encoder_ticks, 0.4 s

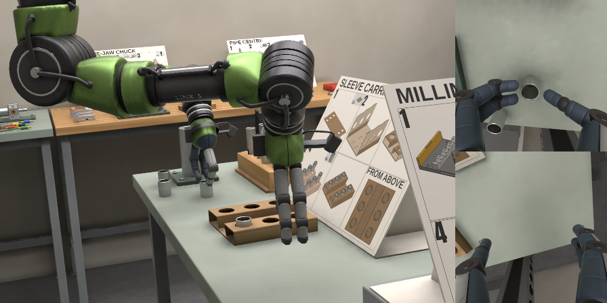R joints 37 -7 99 39 -102 79, 377 -358 962, 0 0 -100, -34 -94 1, 126, tips 0 -75 145, 12 74 147, -12 74 147. L joints 7 3 75 39 -89 73, 456 200 884, 0 1 -100, -9 -100 -1, 35, tips 0 27 130, 12 -25 131, -12 -25 130. Torso joints 845. Base. Camera -78 -1244 1284, 37 90 -21, 92 -39 -6
2465,1973,3173,2490,885,2941,126,0,-75,145,12,74,147,-12,74,147,2132,2081,2906,2487,1038,2881,35,0,27,130,12,-25,131,-12,-25,130,845,0,0,2048

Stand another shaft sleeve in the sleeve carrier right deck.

2465,1973,3173,2490,885,2941,126,0,-76,146,12,73,147,-12,74,147,2132,2085,2887,2488,1050,2870,29,0,22,129,12,-21,131,-12,-21,130,845,0,0,2048
